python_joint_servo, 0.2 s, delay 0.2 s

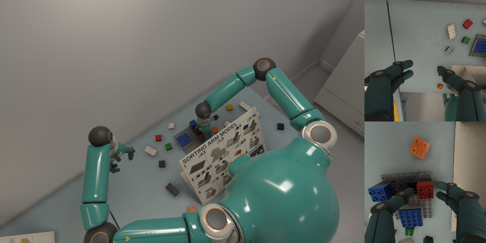R joints 110 40 -100 101 -84 64 86, 437 -35 854, 0 0 -100, -100 8 0, 45, tips 0 -31 145, 12 31 147, -12 31 146. L joints 98 88 -66 99 -75 99 -55, 464 365 1063, 0 0 -100, -1 -100 0, 49, tips 0 34 145, 12 -32 146, -12 -32 146. Torso joints 454. Base. Camera 4 304 1932, 46 -24 -86, -59 -80 -9
right.servo_j([1.924, 0.699, -1.753, 1.770, -1.471, 1.120, 1.506])
right.gripper.move(0.045)
right.move_thumb(0.000, -0.031, 0.145)
right.move_index(0.012, 0.031, 0.147)
right.move_middle(-0.012, 0.031, 0.146)
left.servo_j([1.719, 1.542, -1.156, 1.723, -1.311, 1.722, -0.967])
left.gripper.move(0.049)
left.move_thumb(0.000, 0.034, 0.145)
left.move_index(0.012, -0.032, 0.146)
left.move_middle(-0.012, -0.032, 0.146)
torso.move(0.454)
base.move(0.000, 0.000, 0.000)

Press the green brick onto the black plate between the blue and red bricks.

right.servo_j([1.953, 0.725, -1.740, 1.785, -1.436, 1.142, 1.495])
right.move_thumb(0.000, -0.032, 0.146)
right.move_index(0.012, 0.031, 0.146)
left.servo_j([1.704, 1.504, -1.161, 1.741, -1.327, 1.695, -0.946])
left.gripper.move(0.039)
left.move_thumb(0.000, 0.029, 0.145)
left.move_index(0.012, -0.029, 0.146)
left.move_middle(-0.012, -0.029, 0.146)
